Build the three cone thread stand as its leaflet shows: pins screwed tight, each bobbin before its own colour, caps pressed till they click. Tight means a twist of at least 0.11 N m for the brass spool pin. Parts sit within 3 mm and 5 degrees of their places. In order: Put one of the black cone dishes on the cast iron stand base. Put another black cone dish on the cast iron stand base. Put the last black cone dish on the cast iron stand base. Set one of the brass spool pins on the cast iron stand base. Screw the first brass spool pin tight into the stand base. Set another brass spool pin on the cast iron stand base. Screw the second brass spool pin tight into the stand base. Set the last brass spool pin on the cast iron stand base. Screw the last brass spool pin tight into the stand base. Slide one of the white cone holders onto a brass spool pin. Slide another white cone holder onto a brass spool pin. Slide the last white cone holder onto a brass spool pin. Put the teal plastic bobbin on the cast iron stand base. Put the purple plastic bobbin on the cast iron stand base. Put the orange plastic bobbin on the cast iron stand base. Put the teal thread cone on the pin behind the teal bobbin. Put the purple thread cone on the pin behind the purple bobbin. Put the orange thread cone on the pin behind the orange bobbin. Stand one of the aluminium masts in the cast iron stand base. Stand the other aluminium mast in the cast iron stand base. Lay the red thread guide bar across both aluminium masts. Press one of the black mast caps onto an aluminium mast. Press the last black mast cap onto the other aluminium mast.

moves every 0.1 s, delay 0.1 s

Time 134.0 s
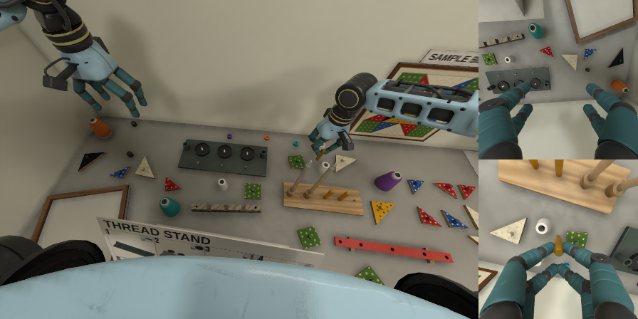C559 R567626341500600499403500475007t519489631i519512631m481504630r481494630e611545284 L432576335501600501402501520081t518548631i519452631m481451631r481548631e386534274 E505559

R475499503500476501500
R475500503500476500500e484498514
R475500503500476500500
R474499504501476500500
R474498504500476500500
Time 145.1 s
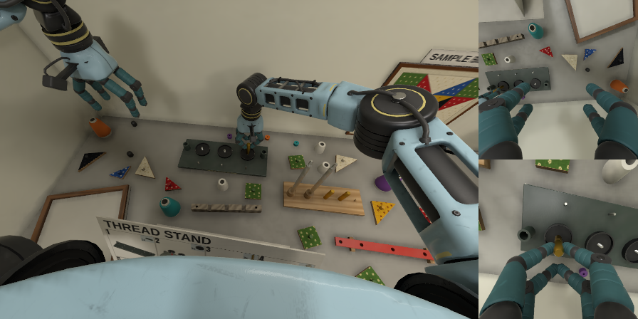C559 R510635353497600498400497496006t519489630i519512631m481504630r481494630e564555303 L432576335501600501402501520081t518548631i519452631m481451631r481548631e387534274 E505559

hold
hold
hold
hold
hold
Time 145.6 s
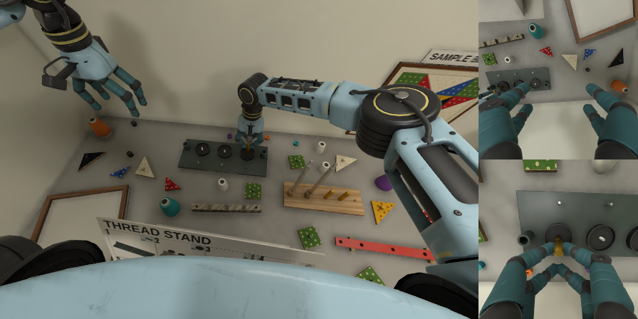C559 R510635353497600498400497507006t519489630i519512631m481504630r481494630e564555303 L432576335501600501402501520081t518548631i519452631m481451631r481548631e387534274 E505559

hold
R501500498
R501501498
hold
R501501498
R501501498
R501501498
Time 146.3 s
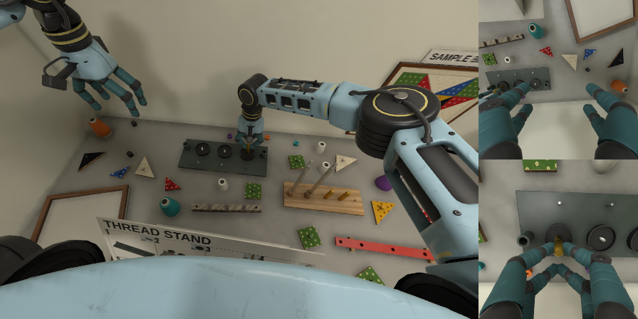C559 R510636352497600498400497507006t519489630i519512631m481504630r481494630e564556303 L432576335501600501402501520081t518548631i519452631m481451631r481548631e387534274 E505559

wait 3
R501500498
hold
hold
R501501498
R501502498
hold
hold
R501502497
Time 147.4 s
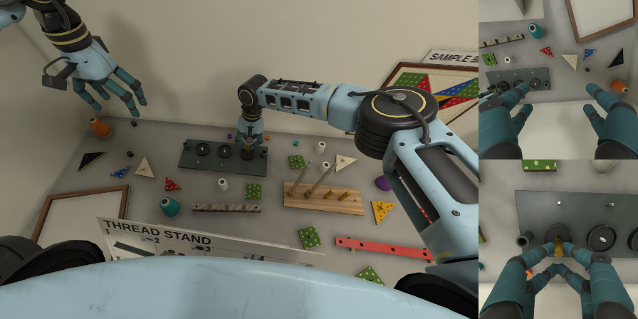C559 R510637352497600498400497507006t519489630i519512631m481504630r481494630e564556303 L432576335501600501402501520081t518548631i519452631m481451631r481548631e387534274 E505559

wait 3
R502502498500504500500
R503502497500509500500
R504502497500515500500
R504502497500520499500
R505502497500524499500
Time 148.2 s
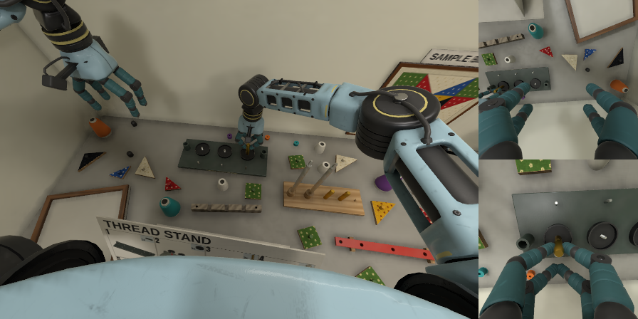C559 R510637352497600498402497519006t519490630i519512631m481504630r481494630e565556303 L432576335501600501402501520081t518548631i519452631m481451631r481548631e387534274 E505559

R505502496500526499500e503498499
R505502496501526500500e504497500
R505502496501526500500e504497500
R505502496501526500500e504498500
R505502496500526500500e503499500
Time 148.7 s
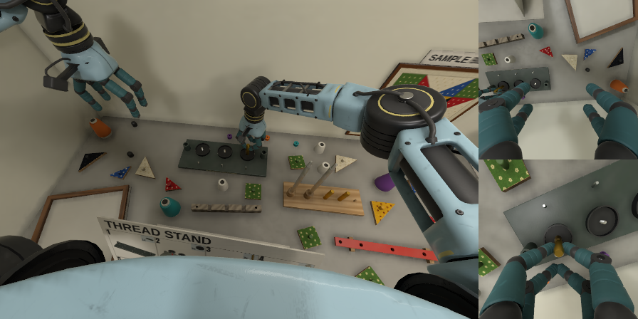C559 R512637352497600500414497551006t519490630i519512631m481504630r481494630e567556303 L432577335501600501402501520081t518548631i519452631m481451631r481548631e387534274 E505559

R504502495500526500500
R504503495500526500500
R504502495500526500500
R504502494500526500500
R503502494500526499500t500523488i500461471
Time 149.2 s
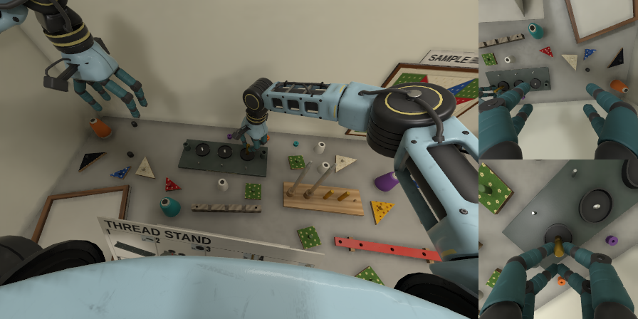C559 R513637351496600501437497577006t519490630i519512631m481504630r481494630e569555303 L432577335501600501402501520081t518548631i519452631m481451631r481548631e386534274 E505559

R503502494500527499500
R503502494500527499500
R502502494500527500500e501497500
R502502494500526500500e500496500
R502502494500526500500
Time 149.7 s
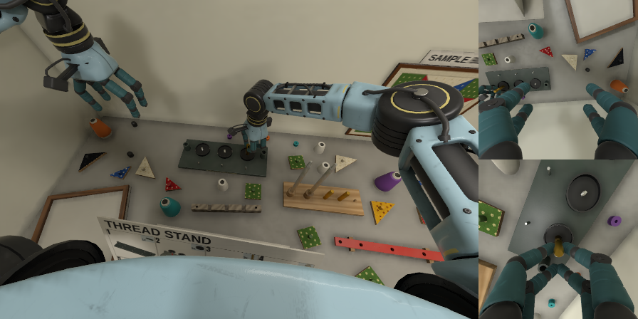C559 R514637350497600502468497595006t519489630i519512631m481504630r481494630e570553303 L432577335501600501402501520081t518548631i519452631m481451631r481548631e386534274 E505559

R501502494500526500500
R501502494500526500500
R501502494500526500500
R501502494500526500500
R500502494500526500500
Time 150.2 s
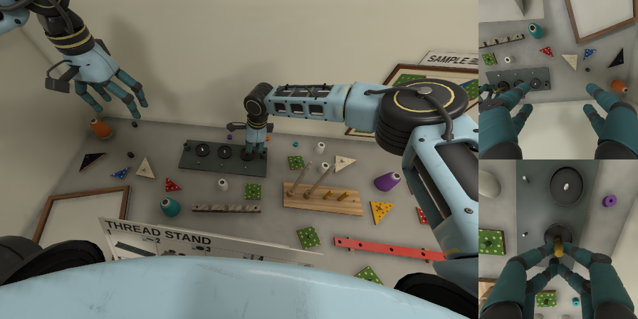C559 R514638349498600503502497600006t519489630i519512631m481504630r481494630e571553303 L432577335501600501402501520081t518548631i519452631m481451631r481548631e386534274 E505559

R500502494500526500500e498498501
R500503494500526500500e497498501
R500502494499526499500e495498501
R499502495499527499500e494499501
R498503495499527500500
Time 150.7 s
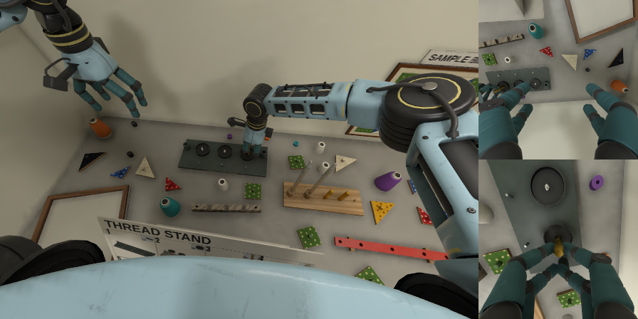C559 R514637347499600503536497593006t519489630i519512631m481504630r481494630e571551303 L432577335501600501402501520081t518548631i519452631m481451631r481548631e386534274 E505559

R498503495500527500500
R498502495500526500500
R498502495500526500500
R498502496500526500500
R497502496500526500500
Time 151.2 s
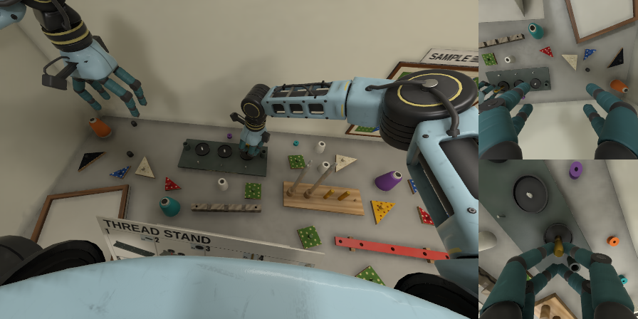C559 R514637346500600504566497575006t519489630i519512631m481504630r481494630e571550304 L432576335501600501402501520081t518548631i519452631m481451631r481548631e387534274 E505559

R497502496500526500500
R497502497499526500500e492500501
R497502497499526500500
R497502497499526500500
R497502497500527500500
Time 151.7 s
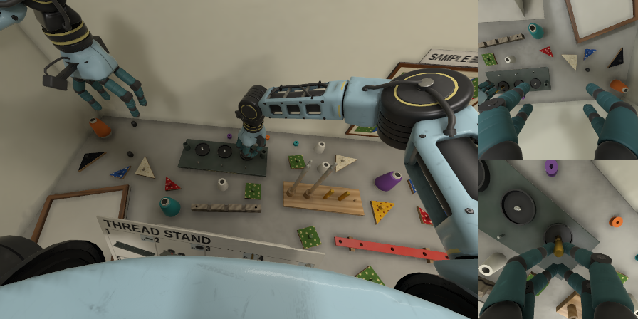C559 R513637345501600503587498549006t519489630i519512631m481504630r481494630e569549304 L432576335501600501402501520081t518548631i519452631m481451631r481548631e386534274 E505559

R497503498500527500500
R497503498500527500500
R496502498500526500500
R496502499500526500500
R496502499500526500500e490500501
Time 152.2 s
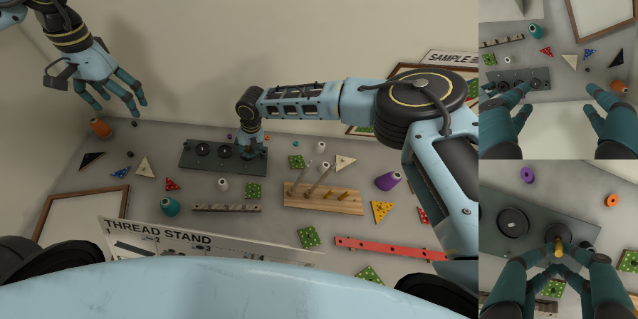C559 R511637344502600503599497516006t519489630i519512631m481504630r481494630e568550304 L432576335501600501402501520081t518548631i519452631m481451631r481548631e387534275 E505559

R497502499499526500500
R497502499499525500500
R497502499499523500500
R498502499500519500500
R499502499500515500500
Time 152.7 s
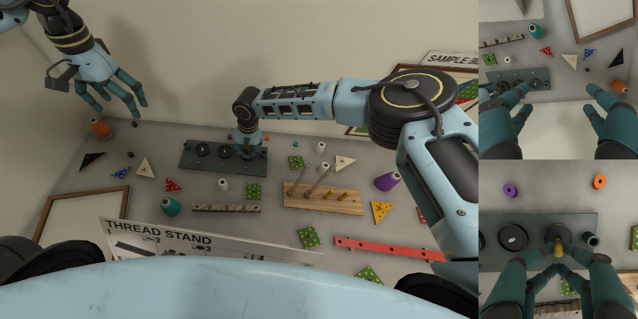C559 R510638344503600502599497484006t519489630i519512631m481504630r481494630e565550304 L432577335501600501402501520081t518548631i519452631m481451631r481548631e387534274 E505559

hold
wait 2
R501502499
hold
hold
Rt500518491i500468480m500473482r500527482
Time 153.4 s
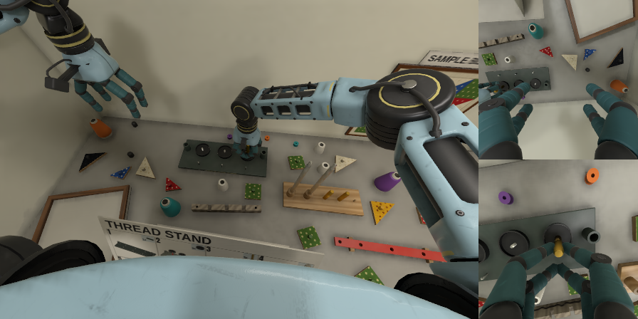C559 R510638344503600502597497476008t519488630i519512631m481504630r481493630e565550304 L432577335501600501402501520081t518548631i519452631m481451631r481548631e386534274 E505559

R501501499t500506497i500488495m500490495r500510495
R501500499t500499500i500501500m500501500r500499500
Rt500497500i500503500m500503500r500497500
R501500499499500502500t500496500i500505500m500505500r500495500
Rt500489500i500511500m500514500r500488500
R501500499499500503500i500509500m500514501r500488501
Rt500495501i500504500
Rm500506500r500495500
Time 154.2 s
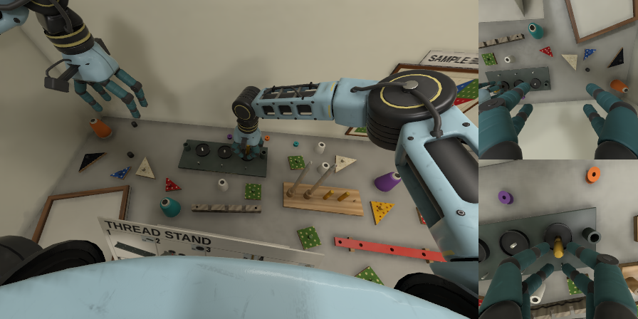C559 R510638344501600501597499476029t519477631i519523631m481518631r481482631e566550304 L432577335501600501402501520081t518548631i519452631m481451631r481548631e386534274 E505559

R501499499m500503500
Rt500501500
Rr500499500
R501499499500499500500
R502500499500493500500
R503500499500484500500
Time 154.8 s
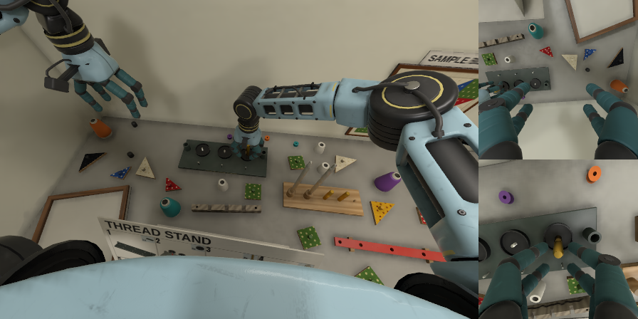C559 R510638344501600500597499477028t519478631i519522631m481522631r481478631e566551304 L432577335501600501402501520081t518548631i519452631m481451631r481548631e386534274 E505559

R506500499500470500500e502500500
R508500499500459500500
R509499500500452500500
R509499500500449500500
R509499502500448500500
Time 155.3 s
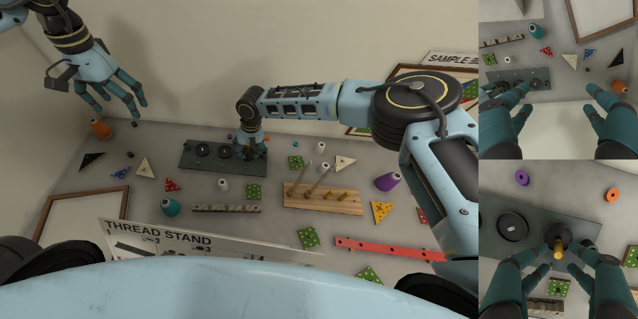C559 R512638345501600500596499528028t519478631i519522631m481522631r481478631e568551303 L432577335501600501402501520081t518548631i519452631m481451631r481548631e386534274 E505559

R509500503500447500500e503503500
R507500504500447500500
R507500505500447500500
R506499506500447500500
R506499506500447500500
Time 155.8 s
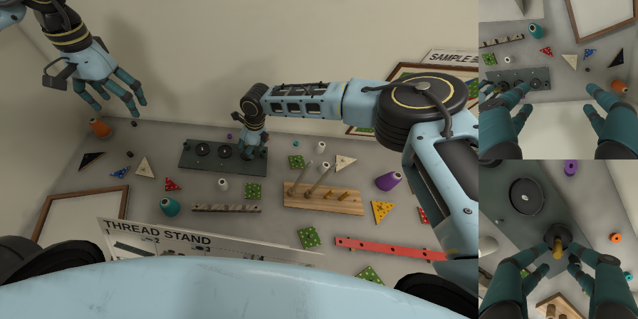C559 R514637347500600501555499584028t519478631i519522631m481522631r481478631e570551303 L432576335501600501402501520081t518548631i519452631m481451631r481548631e387534274 E505559

R504500507500446500500e498504499
R503500507500446500500e495504500
R501500508500446500500e494504499
R500499507500447500500e493505500
R499499507500447501500e493506500
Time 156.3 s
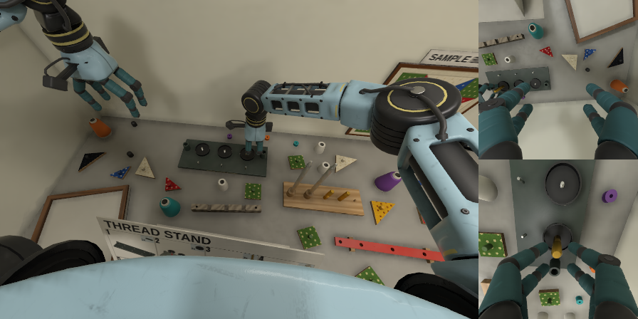C559 R514638350500600500486500599028t519478631i519522631m481522631r481478631e569554303 L432577335501600501402501520081t518548631i519452631m481451631r481548631e386534274 E505559

R498499507500447501500e492506500
R497499506500447500500e491506500
R496499506501447500500e490506500
R495499505501447500500e490505500
R494499504500447500500e489505499
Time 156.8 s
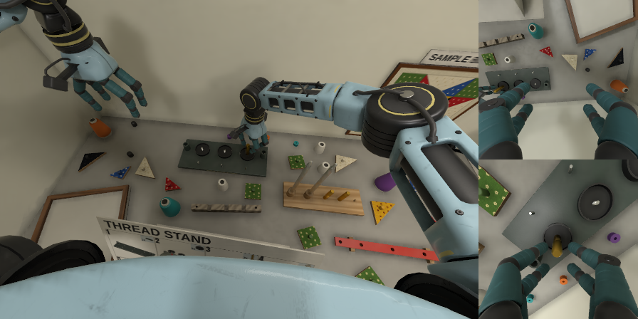C559 R512638352499600500425499566028t519478631i519522631m481522631r481478631e566556303 L432577335501600501402501520081t518548631i519452631m481451631r481548631e386534274 E505559

R493500502500447500500e488505500
R493499502500447500500
R492499501500447500500
R492499499500446500500
R492499498500447500500
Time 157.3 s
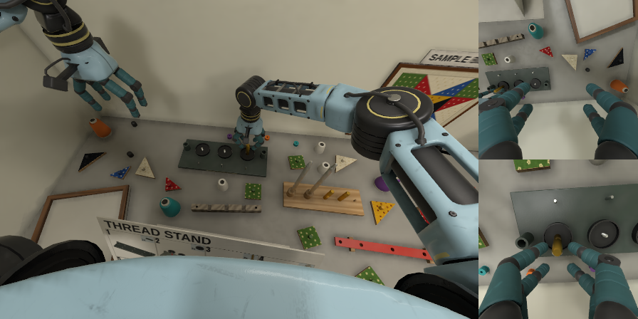C559 R509637353500600499400500501028t519478631i519522631m481522631r481478631e562557303 L432576335501600501402501520081t518548631i519452631m481451631r481548631e387534274 E505559

R493500497500447500500e493502499
R493499496501447501500e494500500
R493499495500447501500e494500500
R494499494500447500500
R496500493500447500500
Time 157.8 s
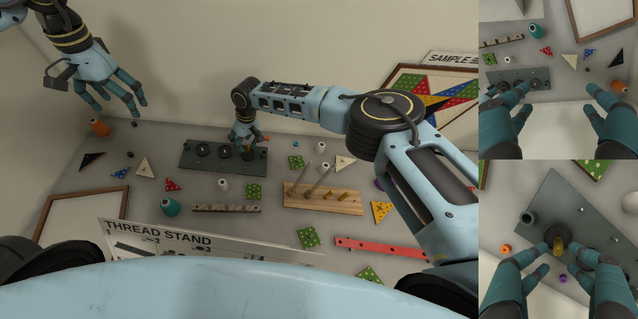C559 R506638351500600499424499435028t519478631i519522631m481522631r481478631e560558303 L432577335501600501402501520081t518548631i519452631m481451631r481548631e386534274 E505559

R497499492501447500500
R498499491500447500500
R498499490500447500500e503498500
R499499490500447500500e503498500
R500499490500447500500e504497500
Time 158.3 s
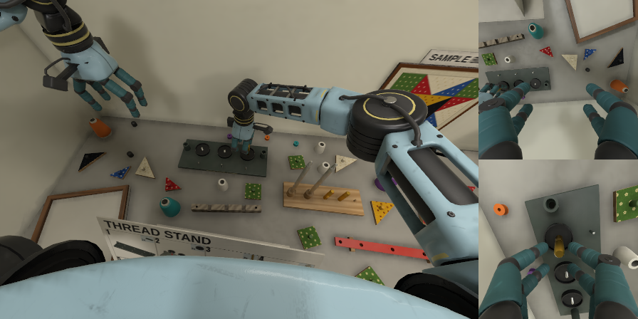C559 R506637348501600499485499401028t519478631i519522631m481522631r481478631e562557303 L432576335501600501402501520081t518548631i519452631m481451631r481548631e386534274 E505559

R501499490500447500500e505499500
R502500490500450500500e506499500
R503500491500454500500e506500500
R503499493500462500500e505500500
R503499495500470500500e503500500
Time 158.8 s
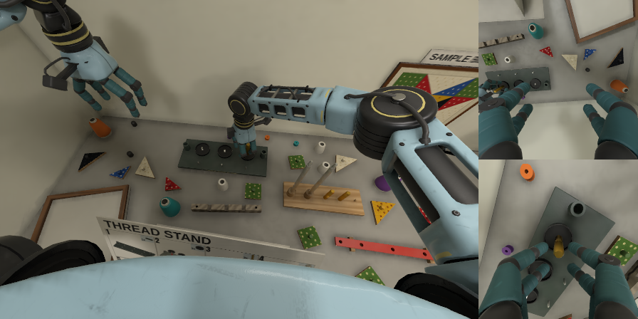C559 R506637346501600500548499412028t519478631i519522631m481522631r481478631e564556303 L432576335501600501402501520081t518548631i519452631m481451631r481548631e387534274 E505559

R503499496500481500500
R502499498
hold
hold
hold
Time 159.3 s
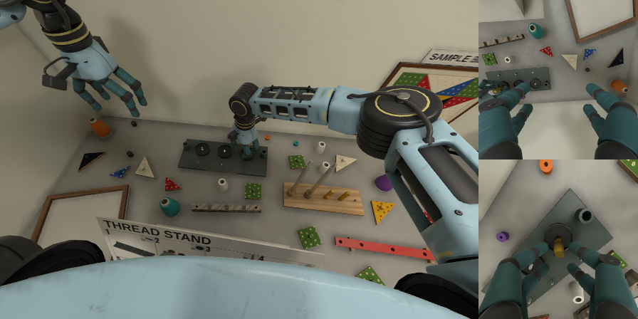C559 R507637345501600500562499421028t519478631i519522631m481522631r481478631e565556303 L432576335501600501402501520081t518548631i519452631m481451631r481548631e387534274 E505559

hold
Rt500503499i500496499m500496499r500503499
R501500498t500512496i500483494m500483494r500516495
Rt500503499i500496499m500496499r500504499
Rt500511496i500484494m500484494r500516494
Rt500516493i500475487m500477488r500524488
Ri500476488m500478489r500522489
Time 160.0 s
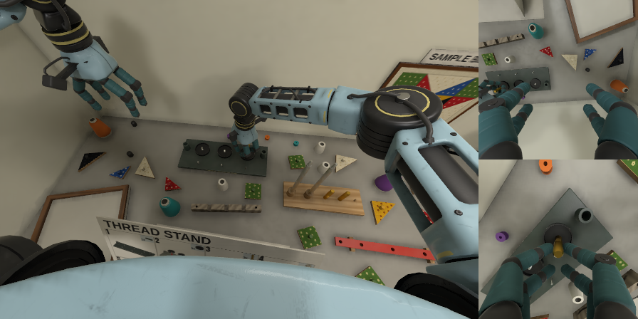C559 R507637345501600500562499421008t519488628i519512629m481505626r481494626e565556303 L432576335501600501402501520081t518548631i519452631m481451631r481548631e386534274 E505559

Rt500519490i500470480m500478485r500522485
hold
Rt500521489i500467479m500476484r500524484
Rt500520490r500524485
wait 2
R500499499500504500500
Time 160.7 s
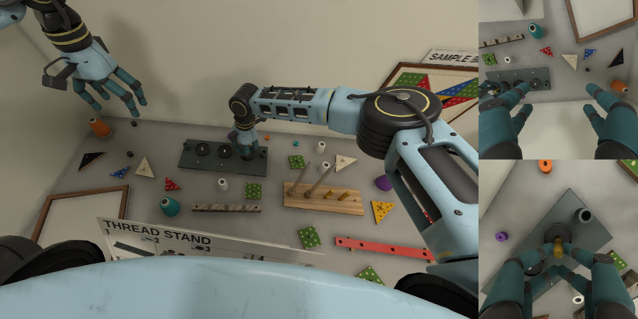C559 R507637345501600500562499421007t519488628i519512629m481505626r481495626e565556303 L432576335501600501402501520081t518548631i519452631m481451631r481548631e386534274 E505559

R500499500500509500500
R499500501500515500500
R499500502500520500500
R498500502500524500500
R498500502500526501500
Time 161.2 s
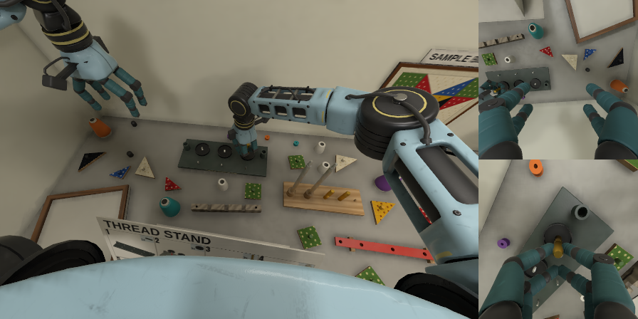C559 R506637346501600499545499411007t519488628i519511629m481505626r481495626e564557303 L432576335501600501402501520081t518548631i519452631m481451631r481548631e386534274 E505559

R499501503500526501500
R499500503500526500500
R499500503500526500500e493499500
R499500503501526500500
R500500503501526500500
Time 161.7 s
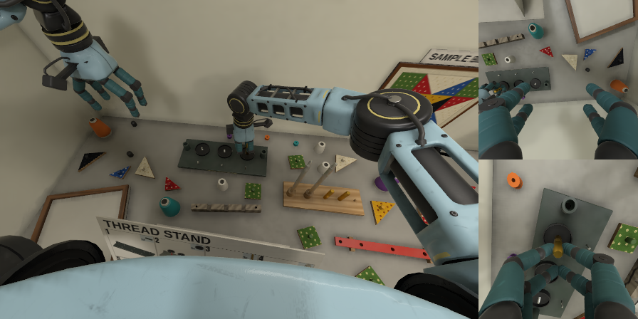C559 R506637347501600499512499401007t519488628i519511629m481505626r481495626e562557303 L432576335501600501402501520081t518548631i519452631m481451631r481548631e386534274 E505559

R500500503501526500500
R501500503500526500500
R501501503500526500500
R501501503500526501500
R502501503500527501500
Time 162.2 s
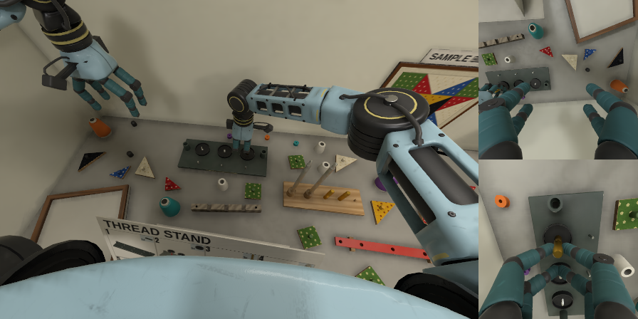C559 R506637349501600499477499403007t519488628i519511629m481505626r481495626e561557303 L432576335501600501402501520081t518548631i519452631m481451631r481548631e386534274 E505559

R502501503500527500500
R502501503500526500500e496499499
R503501503500526500500
R503501502501526500500
R503501502501526500500
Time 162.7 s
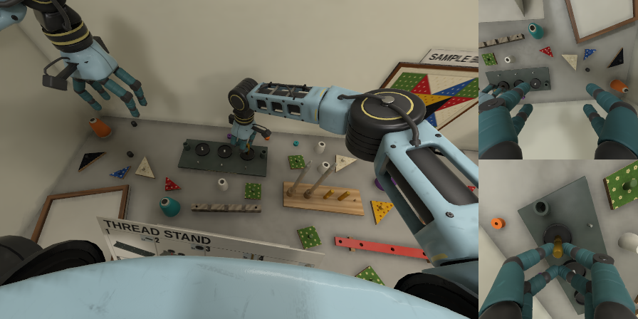C559 R506637350500600499445499417007t519488628i519511629m481505626r481495626e560557303 L432576335501600501402501520081t518548631i519452631m481451631r481548631e386534274 E505559

R504501503501527500500
R504500502500527500500
R504500502500527501500
R504501501500526501500
R505501501500526500500
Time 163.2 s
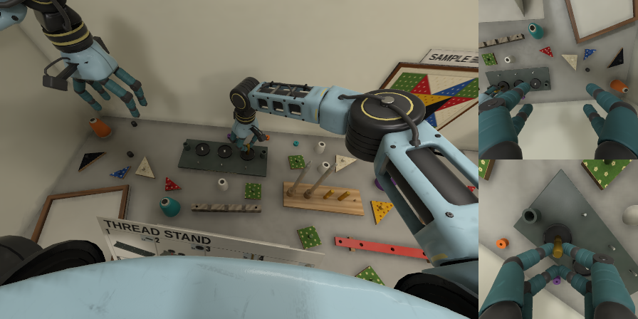C559 R507637351500600499419499441007t519488628i519511629m481505626r481495626e561558303 L432576335501600501402501520081t518548631i519452631m481451631r481548631e386534274 E505559

R505501501500526500500
R505501501500526500500e499498500
R505501501501526500500
R505501500501526500500
R505501500501527500500
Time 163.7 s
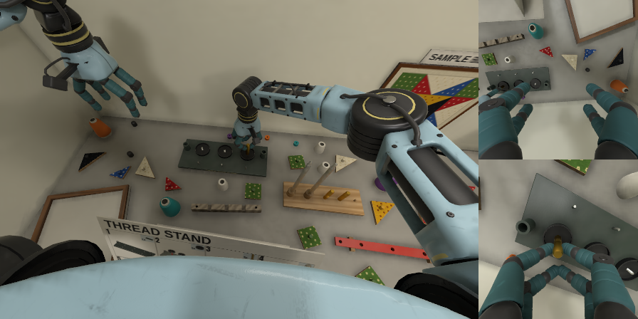C559 R508637352500600499404499473007t519488628i519511629m481505626r481495626e561557303 L432576335501600501402501520081t518548631i519452631m481451631r481548631e387534274 E505559

R505501500500527500500
R506502499500527500500
R506502499500526500500
R506502499500526500500
R505501498500525500500
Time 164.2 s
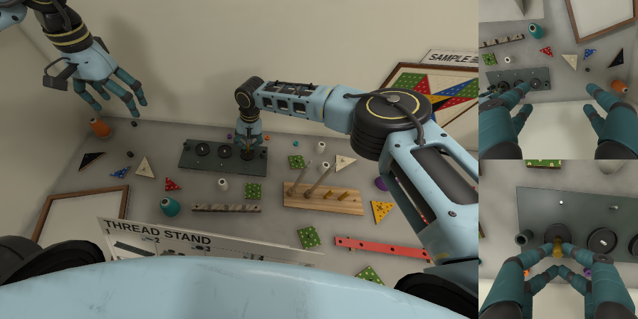C559 R509638353499600499400499508007t519488628i519511629m481505626r481495626e563557303 L432576335501600501402501520081t518548631i519452631m481451631r481548631e387534274 E505559

R504501498500519500500
hold
hold
hold
hold
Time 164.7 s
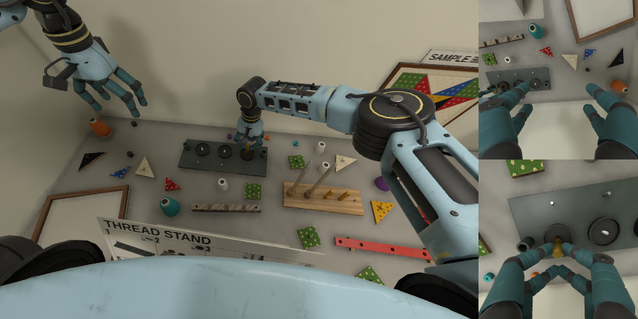C559 R510638353499600499403499525007t519488628i519511629m481505626r481495626e564557303 L432576335501600501402501520081t518548631i519452631m481451631r481548631e386534274 E505559

hold
R502501498501507500500e499498500
R504501498501515500500e500497501
R505501498501522500500
R505501497500525500500
R505501497500526500500
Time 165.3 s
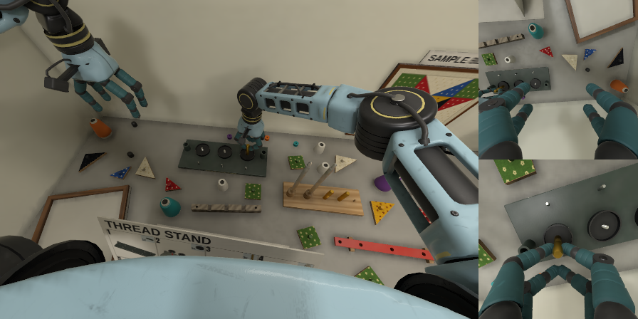C559 R511638353499600500409499542007t519488628i519511629m481505626r481495626e565556303 L432577335501600501402501520081t518548631i519452631m481451631r481548631e386534274 E505559

R504501496500526500500
R504502496500526500500
R504502496500526500500
R504502495500527500500
R504502495500527500500e503497500
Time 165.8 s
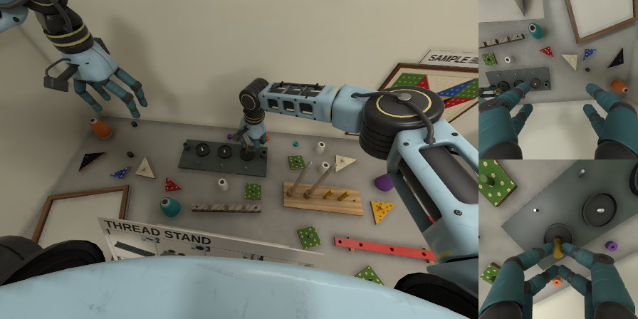C559 R512638352499600500429499571007t518488628i519511629m481505626r481495626e566556303 L432577335501600501402501520081t518548631i519452631m481451631r481548631e386534274 E505559

R504502495500526500500
R503502495500526500500
R503502495500526499500
R503501494500527499500
R503502494500527499500
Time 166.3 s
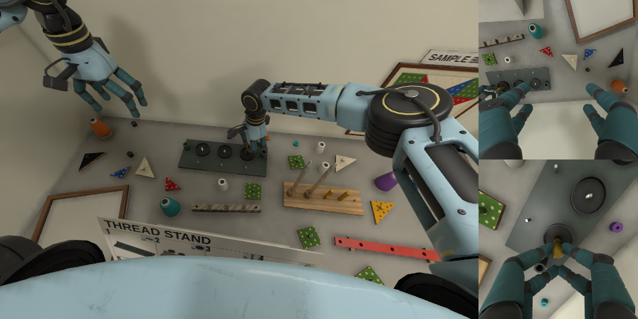C559 R513638351499600500458499591007t518488628i519511629m481505626r481495626e568555303 L432576335501600501402501520081t518548631i519452631m481451631r481548631e386534274 E505559

R503502494500526500500
R502502494500526500500
R502502495500526500500e500498500
R501502495500526500500
R501502495500526500500
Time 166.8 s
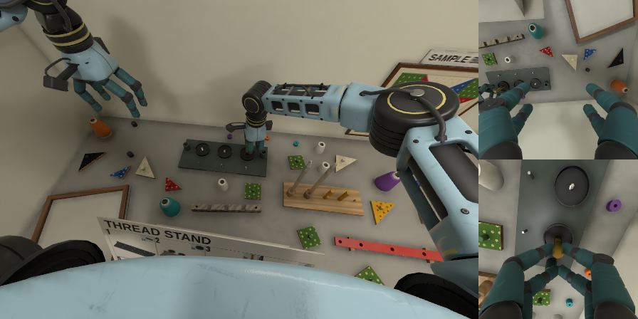C559 R514638350499600501492499600007t518488628i519511629m481505626r481495626e569554303 L432577335501600501402501520081t518548631i519452631m481451631r481548631e386534274 E505559

R501502494500526499500
R501502494500527499500
R500502494500527499500
R500502494500526500500
R500502495500526500500e498498501
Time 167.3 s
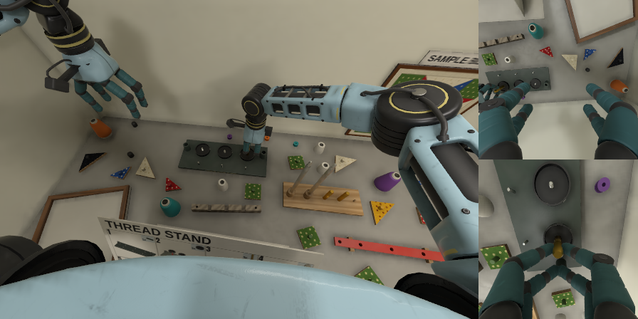C559 R514638348500600501528499596007t518488628i519511629m481505626r481495626e570554303 L432577335501600501402501520081t518548631i519452631m481451631r481548631e386534274 E505559

R499502495500526500500
R499502495500526500500
R499502495499526500500
R499502495499526500500
R498502495499526499500
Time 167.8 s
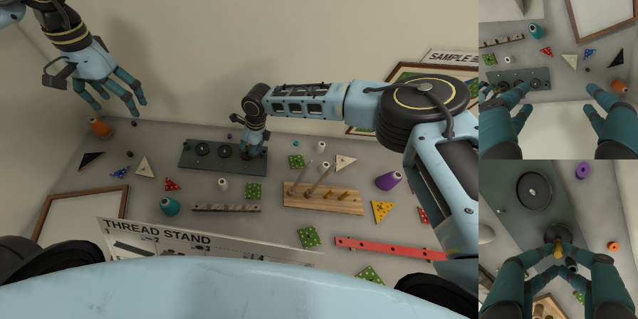C559 R514637347499600501559499581007t518488628i519511629m481505626r481495626e570551304 L432576335501600501402501520081t518548631i519452631m481451631r481548631e386534274 E505559

R498502495500527499500
R498502495500527499500
R497502496500526500500e496498500
R497502496500526500500
R497502496500526500500
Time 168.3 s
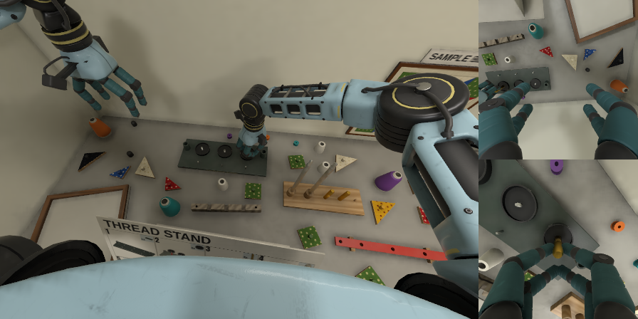C559 R513638345500600501583499555007t518488628i519511629m481505626r481495626e569551304 L432576335501600501402501520081t518548631i519452631m481451631r481548631e386534274 E505559

R496502497499526500500
R496502497499526500500
R496503497499526500500
R496503497500526500500
R496503498500526500500
